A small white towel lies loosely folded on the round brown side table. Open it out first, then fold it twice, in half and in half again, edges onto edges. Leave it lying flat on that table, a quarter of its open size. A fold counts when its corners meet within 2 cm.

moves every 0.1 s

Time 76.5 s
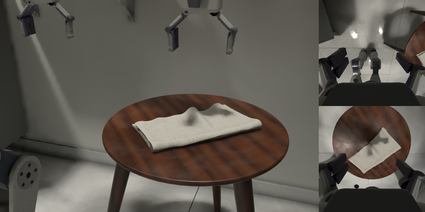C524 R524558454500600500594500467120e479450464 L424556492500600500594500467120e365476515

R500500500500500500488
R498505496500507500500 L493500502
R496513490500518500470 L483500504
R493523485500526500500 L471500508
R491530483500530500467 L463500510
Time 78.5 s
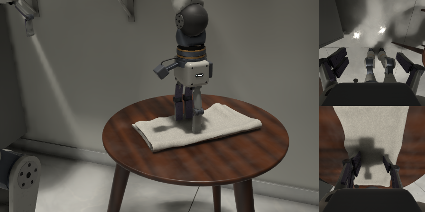C524 R517595440500600500537500407060e496475458 L395556499500600500594500467120e337472520

R498508504
R495503510
R491502518
R489502523e488501514
R487502526
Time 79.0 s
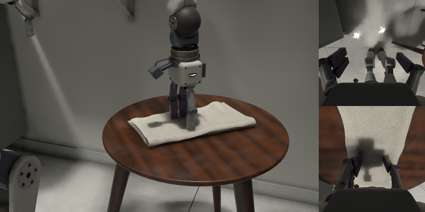C524 R514596447501600500537500407060e494476461 L395556499500600500594500467120e337472520

R487501526
R488501524
R490502520
R493502514
hold
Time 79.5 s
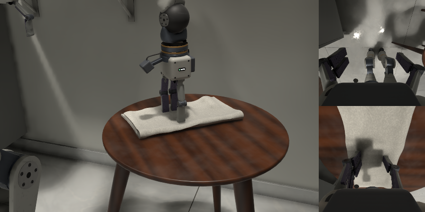C524 R509596456501600500537499407060e488475467 L395556499500600500594500467120e336473520

hold
hold
R500492501
R499482502500500501497
R494474502
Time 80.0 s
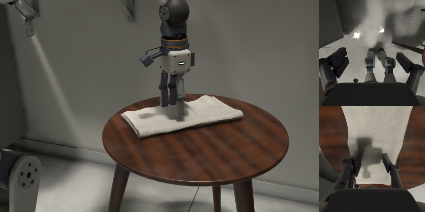C524 R508591457500600500537500407060e487471467 L395556499500600500594500467120e336473520

R487472502500500500495e487471503
R473474505e482470505
R461478507500500500497e475473509
R453487508e465486518
R450496508
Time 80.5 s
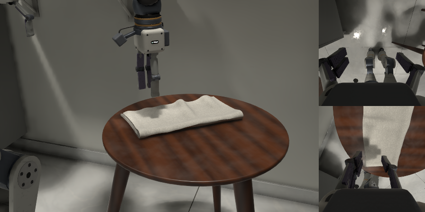C524 R491580460501600501537500407052e476459471 L395556499500600500594500467120e337472520

R455503507
R465506505
R481504503
R493502501500500501497
R499500500500500501497
